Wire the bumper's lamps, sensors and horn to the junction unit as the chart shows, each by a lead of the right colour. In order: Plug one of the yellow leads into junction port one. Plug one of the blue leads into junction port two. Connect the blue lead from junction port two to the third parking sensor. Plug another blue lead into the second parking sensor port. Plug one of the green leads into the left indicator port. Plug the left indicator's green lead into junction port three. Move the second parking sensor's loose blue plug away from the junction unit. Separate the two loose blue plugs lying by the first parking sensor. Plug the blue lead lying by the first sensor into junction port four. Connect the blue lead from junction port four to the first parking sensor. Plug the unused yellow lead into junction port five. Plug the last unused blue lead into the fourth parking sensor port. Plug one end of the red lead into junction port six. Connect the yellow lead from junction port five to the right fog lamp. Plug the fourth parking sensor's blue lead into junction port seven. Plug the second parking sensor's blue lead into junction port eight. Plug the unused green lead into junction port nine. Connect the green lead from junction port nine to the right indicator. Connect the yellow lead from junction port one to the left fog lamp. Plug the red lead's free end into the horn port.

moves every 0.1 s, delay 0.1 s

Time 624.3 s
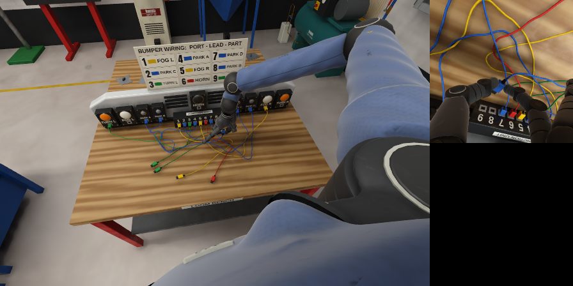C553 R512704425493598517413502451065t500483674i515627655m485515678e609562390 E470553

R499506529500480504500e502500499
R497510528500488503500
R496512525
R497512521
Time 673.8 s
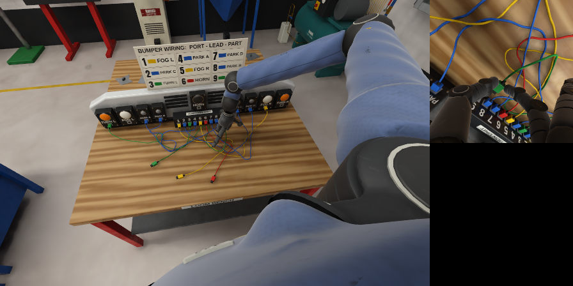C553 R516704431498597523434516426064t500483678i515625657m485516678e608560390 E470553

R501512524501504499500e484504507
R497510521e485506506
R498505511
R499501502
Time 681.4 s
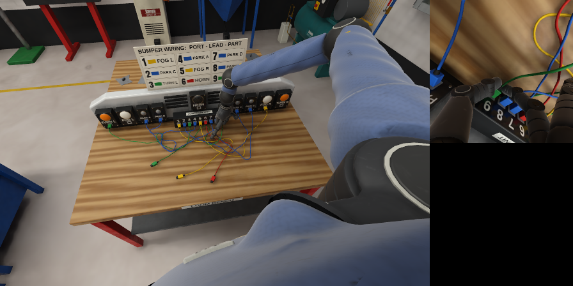C553 R512712450497598521435514426056t500489676i515625657m485511678e597564395 E470553

R499496496
R500494489t500488505i500503497m500494498
R500484487500499500500t500495503i500505495m500498499
R495475485500496500500t500507498m500503500
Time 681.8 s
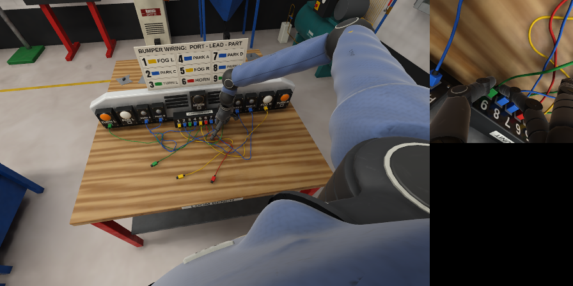C553 R512711446497598522435514426065t500476681i515623658m485505676e599564394 E470553

R482477481500489500500t500511497i500504496m500505502e500491501
R469488476500482500500t500510496m500505502e489495505
R460495474500478501500e483497507
R458498473500477501500
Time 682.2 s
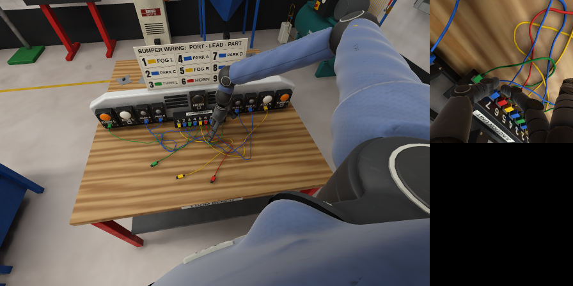C553 R503703439492597521450514414058t500486678i515624657m485509678e599560394 E470553

R458498473500477501500
R458498472499476501500
R458497472499476501500e478502507
R457497472499476501500e474500508
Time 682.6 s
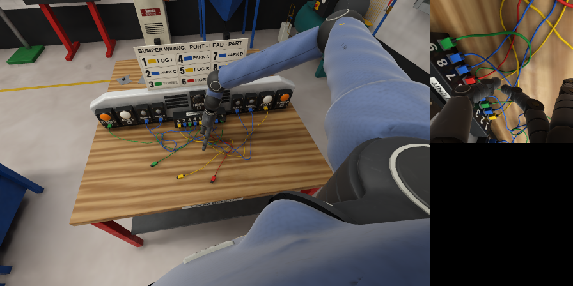C553 R485703427484598516483513402057t500488677i515624657m485510678e591560397 E470553

R458498472499476501500e472500508
R458499472499477501500e472502507
R458500472499477501500e468502507
R458501472499476501500e464501507
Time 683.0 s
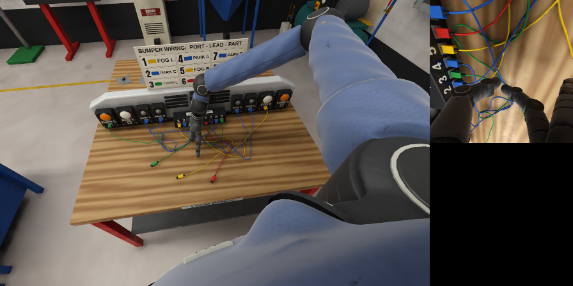C553 R467704415479597508517512402057t500488677i515624657m485510678e579560400 E470553

R458502473499476501500e464503506
R458501473499476501500e461503505
R458502473499477501500e458503504
R457503473499477501500e455502503
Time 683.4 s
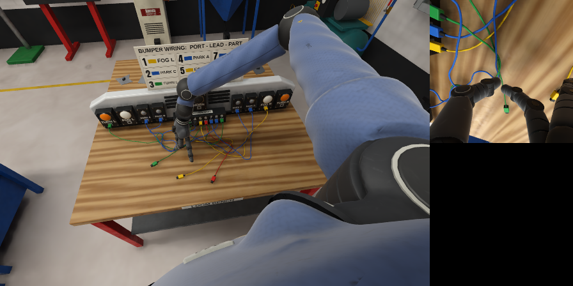C553 R449705404477597499550511414057t500488677i515624657m485510678e563559403 E470553

R457504472499476500500
R458503473499476500500
R459502474499478500500
R462502475499479500500
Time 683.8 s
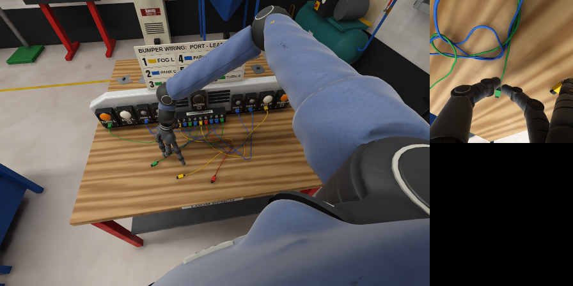C553 R432706393479597489577510437057t500488677i515625657m485510678e543560404 E470553

R470502480500483500500
R479501485500488501500
R489499492
hold
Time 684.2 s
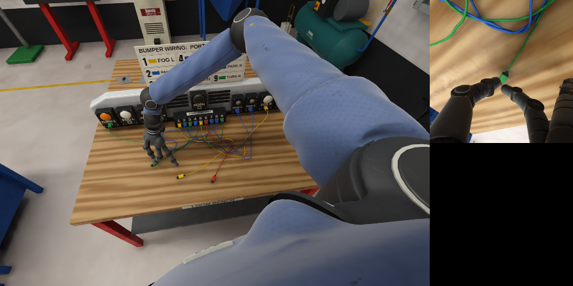C553 R421708385482597484589510456057t500488677i515625657m485510678e527560402 E470553

R500499499500500500500
Re496499499
hold
hold
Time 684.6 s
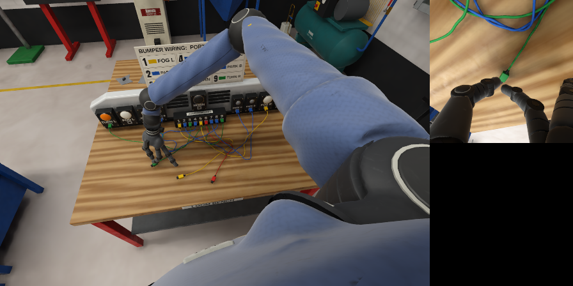C553 R420709385482597484589510456057t500488677i515625657m485510678e525561402 E470553

hold
hold
hold
R501499500
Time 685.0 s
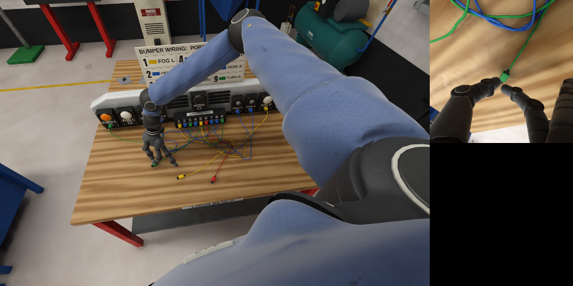C553 R420709385482597484589510456057t500488677i515625657m485510678e525561402 E470553

hold
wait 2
Rt500488500m500508499
hold
Rm500509500
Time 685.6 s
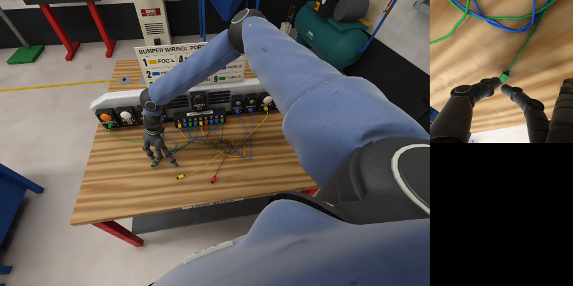C553 R420709385482597484589510456059t500486677i515625657m485511678e526561402 E470553

Rm500508501
hold
hold
hold
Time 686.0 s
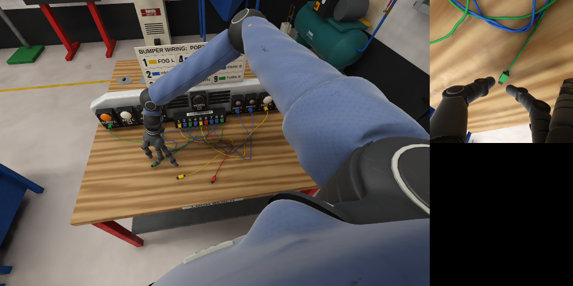C553 R420709385482597484589510456074t500476677i515625657m485521678e526561402 E470553

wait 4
R499498498
hold
R499499498
hold
hold
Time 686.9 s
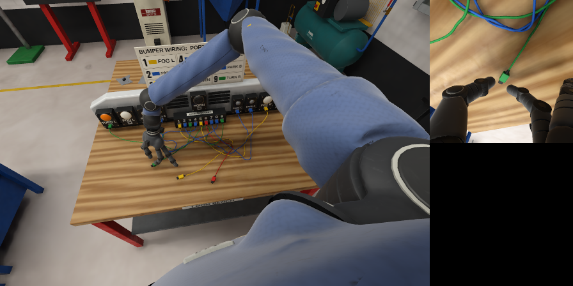C553 R420709385482597484589510456075t500476677i515625657m485522678e525561402 E470553

R503505498
R505512497500499500500
R504515497
R501513498
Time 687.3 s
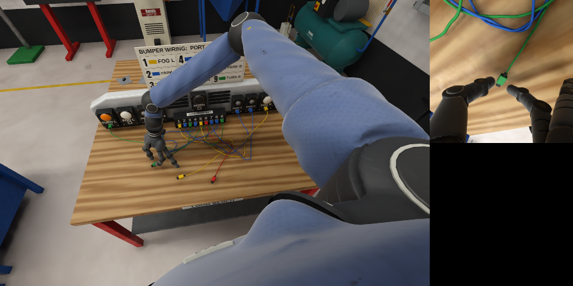C553 R422713385482597484589509456075t500476677i515625657m485522678e526563402 E470553

R500510498
R500507498
R500503498
hold
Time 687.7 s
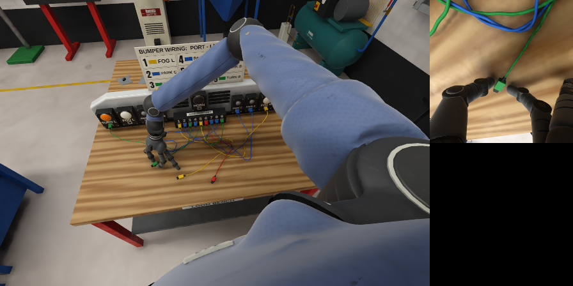C553 R422717384482597483590509457075t500476677i515625657m485522678e525566401 E470553

hold
Rt500510500m500492501
Rt500512500
hold
Rt500513499m500492500
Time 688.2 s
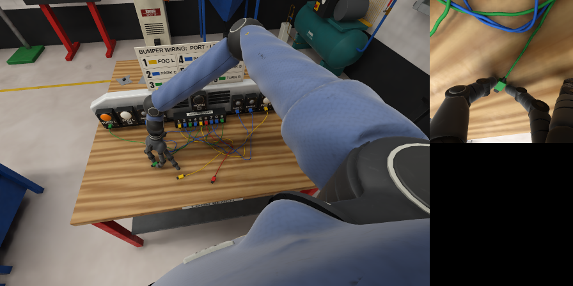C553 R421717385482597484590510456067t500482677i515625657m485517679e525566402 E470553

Rt500513497m500489498
Rt500512496m500488497
Rt500510494m500486494
Rt500505495m500487495
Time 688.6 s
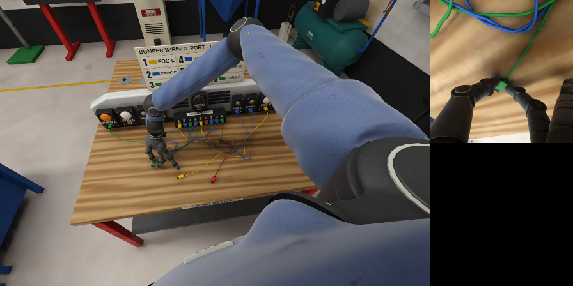C553 R421716385481597484589510456063t500485678i515625657m485517680e525566402 E470553

Rt500501496
Rt500501495m500488494
hold
Rt500506497
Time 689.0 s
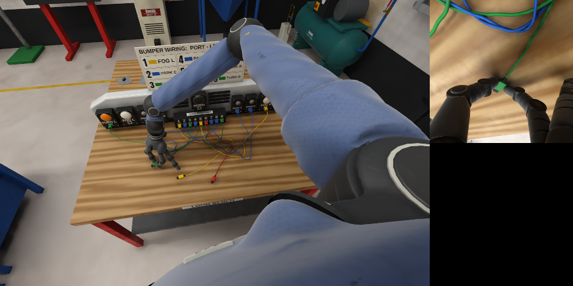C553 R422717385482597483590510456065t500482676i515625657m485514678e525566402 E470553

hold
R500497499
R500489499
R500481499
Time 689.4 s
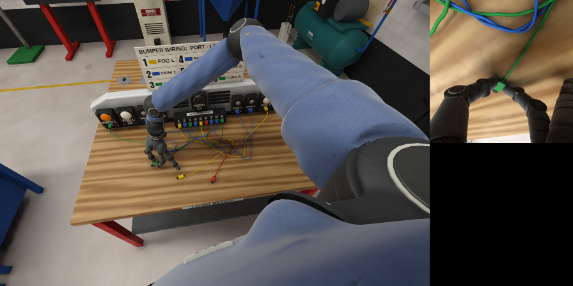C553 R422717384482597484590510456065t500481675i515625657m485514677e525566401 E470553

R499475498
R500476498
R499483499
hold
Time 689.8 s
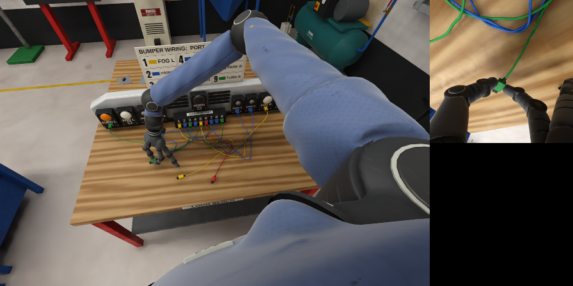C553 R422708385481597484589510456065t500481675i515625657m485514677e528561402 E470553

hold
hold
hold
hold
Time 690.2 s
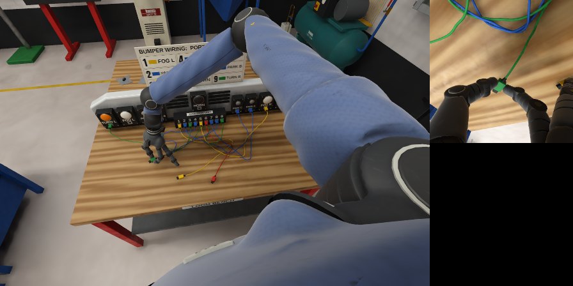C553 R422707385482597484589510456065t500481675i515625657m485514677e528560402 E470553

hold
R511497497500503500500e510498502
R524495495500508500500
R533494495500511500500
R537493494500512500500
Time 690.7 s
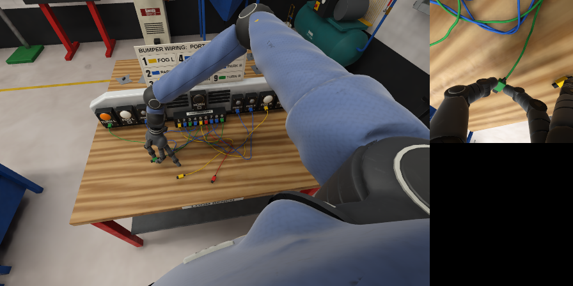C553 R427705384481597485587510452065t500481675i515625657m485514677e533557403 E470553

R539495493500513499500
R538494493500513499500
R537494494500513500500e542498499
R537494494500513500500
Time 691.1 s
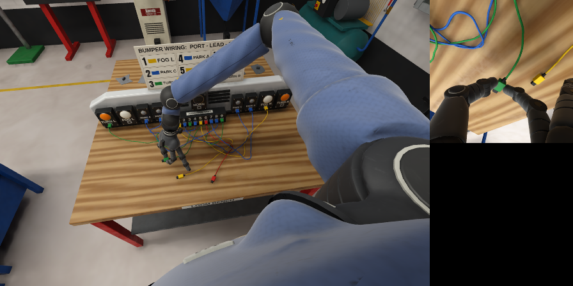C553 R442703382479597489576509436065t500481675i515625657m485514677e550558404 E470553

R538494493500513500500
R539494493499513499500
R539494494499513499500
R537494494500513500500e541499492
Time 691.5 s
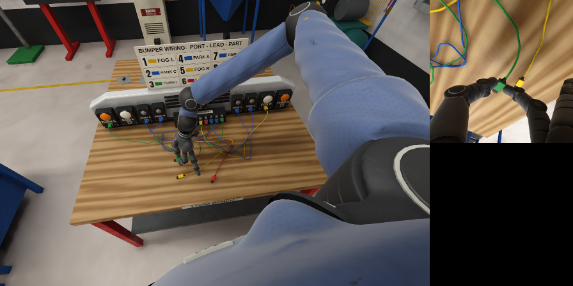C553 R459701380477597493562509422065t500481675i515625657m485514677e569557403 E470553

R537495495500513500500e539497491
R536495498500514500500
R536496500500515500500
R535496502500515499500
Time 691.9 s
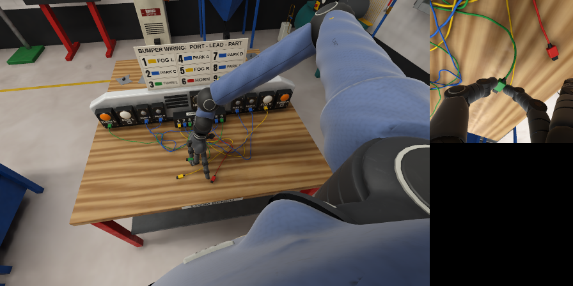C553 R475699379475597498545510411065t500481675i515625657m485514677e586556399 E470553

R535496504500515499500
R534497505500515500500e538499485
R534497505500515500500e536498484
R534497504500515499500e535497485
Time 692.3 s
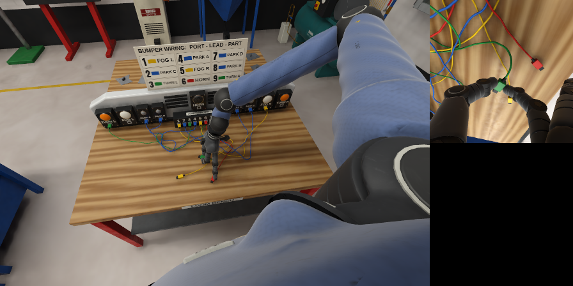C553 R490698381476597503524509403065t500481675i515625656m485514677e602556393 E470553

R535497505500516499500
R534497504500516500500e540506478
R534496504500515500500e543509475
R535497505500515499500
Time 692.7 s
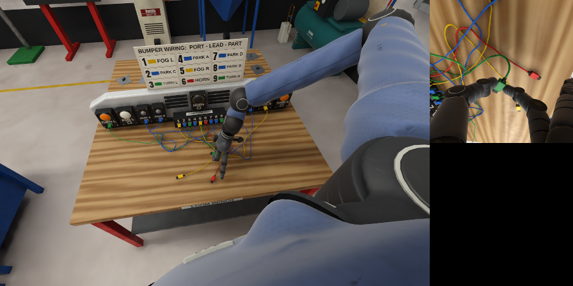C553 R504697384477597509501509400065t500481675i515625656m485514677e617556386 E470553

R534497505500516499500
R534497505501516500500
R534497505500515500500
R534496505500515500500
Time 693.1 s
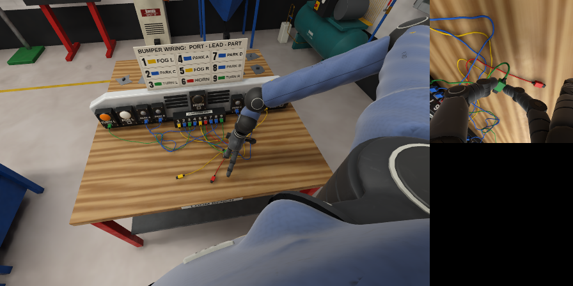C553 R519696387480597514478509403065t500481675i515625656m485514677e631558376 E470553

R534497507500515500500
R535497509500514499500
R536498512500513499500
R536498515501512500500e523493477
